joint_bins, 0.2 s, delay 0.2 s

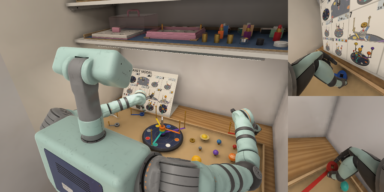R joints 51 40 -22 66 45 -87 107, 670 -379 82, 29 19 -94, 53 -85 -1, 17, tips 11 18 104, 14 57 105, 5 38 53. L joints 55 34 -39 71 49 -105 142, 647 278 54, 32 -12 -94, -35 -94 0, 34, tips 13 -8 105, 13 -71 106, 5 -37 62. Torso joints 300. Base. Camera -220 -345 737, 72 50 -48, 54 -84 -6

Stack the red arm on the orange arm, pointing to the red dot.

130 126 134 149 140 101 136 7 129 128 128 128 128 128 128 128 127 128 128 128 128 128 128 128 107 128 128 128 128 128 128 128 128 128 128 128 128 128
